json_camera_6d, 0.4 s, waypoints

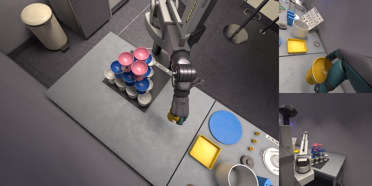R 192 98 708, -4 35 93, 6 93 -35, 82, tips 15 -1 122, 24 97 121, 6 96 123, -8 28 65, -17 31 56. Base. Camera 981, 5 -34 -94
{"arm": {"position": [0.192, 0.098, 0.708], "rotation": [0.998, -0.042, 0.054, 0.058, 0.934, -0.352], "gripper": 0.082, "thumb": [0.015, -0.001, 0.122], "index": [0.024, 0.097, 0.121], "middle": [0.006, 0.096, 0.123], "ring": [-0.008, 0.028, 0.065], "little": [-0.017, 0.031, 0.056]}, "base": [0.000, 0.000, 0.000]}

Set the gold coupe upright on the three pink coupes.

{"arm": {"position": [0.120, -0.027, 0.665], "rotation": [0.998, -0.043, 0.052, 0.058, 0.937, -0.345], "gripper": 0.068, "thumb": [0.015, 0.009, 0.123], "index": [0.023, 0.094, 0.122], "middle": [0.006, 0.091, 0.123], "ring": [-0.008, 0.028, 0.063], "little": [-0.017, 0.031, 0.057]}, "base": [0.000, 0.000, 0.000]}
